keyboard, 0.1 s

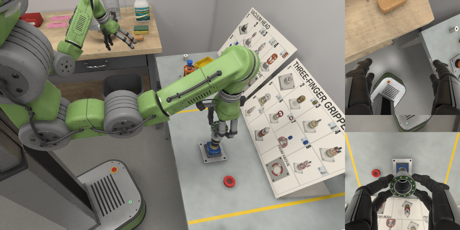R 155 527 392, 0 100 1, -19 -1 98, 37, tips 19 -25 146, 18 28 146, -18 28 146, -18 -27 146. L -273 551 958, 31 94 17, 92 -25 -31, 126, tips 18 74 147, 18 -74 147, -18 -74 147, -18 74 147. Base. Camera 690, 0 76 65, 100 0 0

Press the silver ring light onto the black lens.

R> f4 x15
